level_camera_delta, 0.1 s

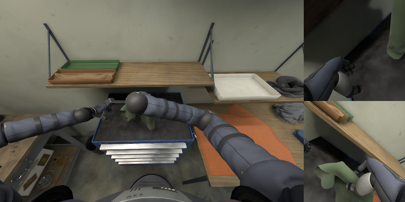R -61 432 338, 0 99 12, 3 -12 99, 14, tips 20 23 125, 22 54 127, 1 50 127, -12 48 122, -28 50 110. L -306 594 397, 3 99 14, -19 14 -97, 38, tips 15 -21 124, 21 -73 125, 4 -73 125, -13 -73 121, -28 -75 109. Base. Head 0 49. Camera 1646, 0 75 66, 100 0 0

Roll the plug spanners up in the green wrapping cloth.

R503511484505496500487t499540485i497477490m503488494r500499500l501500499 L500500500t500501500i500500500m500500500l500500500 B500500500 E500500
